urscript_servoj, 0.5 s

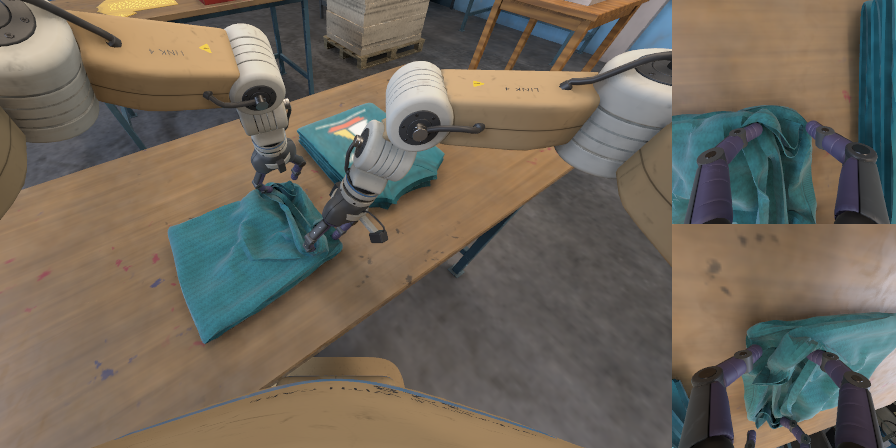R joints 96 6 -96 91 -63 6 47, 377 22 45, -2 37 -93, -62 72 31, 51, tips 0 -34 146, 0 33 147. L joints 108 0 -120 68 -65 7 -77, 539 130 52, 30 7 -95, 53 -84 10, 51, tips 0 34 146, 0 -33 146. Torso joints 423. Base. Head 0 54. Camera 103 0 482, 58 0 -81, 0 -100 0
servoj([1.6694, 0.1131, -1.6734, 1.5831, -1.0911, 0.1034, 0.8284]) # right
rq_move(153) # right
set_thumb([0.000, -0.034, 0.146]) # right
set_index([0.000, 0.033, 0.147]) # right
servoj([1.8774, -0.0017, -2.0863, 1.1835, -1.1392, 0.1135, -1.3505]) # left
rq_move(153) # left
set_thumb([0.000, 0.034, 0.146]) # left
set_index([0.000, -0.033, 0.146]) # left
set_torso([0.423])
set_base([0.000, 0.000, 0.0000])
set_head([-0.0024, 0.9414])

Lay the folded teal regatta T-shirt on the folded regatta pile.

servoj([1.7264, 0.0893, -1.7171, 1.6049, -1.1274, 0.0639, 0.7454]) # right
set_index([0.000, 0.034, 0.147]) # right
servoj([1.8612, -0.1089, -2.1580, 0.9968, -1.1079, 0.2383, -1.5489]) # left
rq_move(152) # left
set_index([0.000, -0.034, 0.147]) # left
set_base([0.000, 0.000, -0.0003])
